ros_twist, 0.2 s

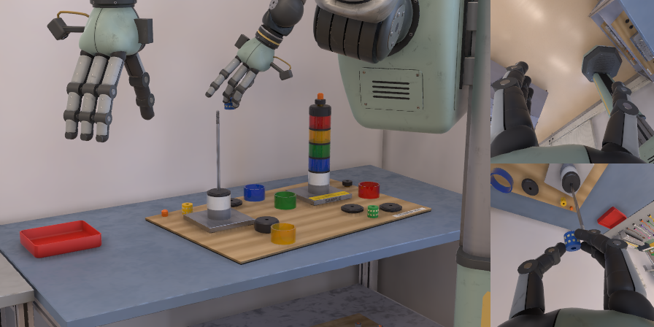R 530 -334 306, 52 12 -84, -4 99 11, 21, tips 0 -18 145, 23 12 145, 0 20 147, -23 78 145. L 338 445 406, 0 0 -100, 0 -100 0, 126, tips 0 76 145, 23 -74 147, 0 -74 147, -23 -74 147. Base. Camera -246 1357 608, 39 -89 -24, -92 -40 0

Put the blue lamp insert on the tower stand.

right_twist: {linear: {x: 0.055, y: 0.093, z: 0.028}, angular: {x: 0.00, y: 0.00, z: -0.43}}
right_gripper: {position: 0.006}
right_thumb: {thumb_x: 0.000, thumb_y: 0.000, thumb_z: 0.000}
right_index: {index_x: 0.000, index_y: 0.000, index_z: 0.000}
right_middle: {middle_x: 0.000, middle_y: 0.000, middle_z: 0.000}
right_ring: {ring_x: 0.000, ring_y: 0.000, ring_z: 0.000}
left_twist: {linear: {x: 0.003, y: 0.003, z: -0.002}, angular: {x: 0.00, y: 0.00, z: 0.00}}
left_gripper: {position: 0.126}
left_thumb: {thumb_x: 0.000, thumb_y: 0.000, thumb_z: 0.000}
left_index: {index_x: 0.000, index_y: 0.000, index_z: 0.000}
left_middle: {middle_x: 0.000, middle_y: 0.000, middle_z: 0.000}
left_ring: {ring_x: 0.000, ring_y: 0.000, ring_z: 0.000}
cmd_vel: {linear: {x: 0.000, y: 0.000}, angular: {z: 0.00}}
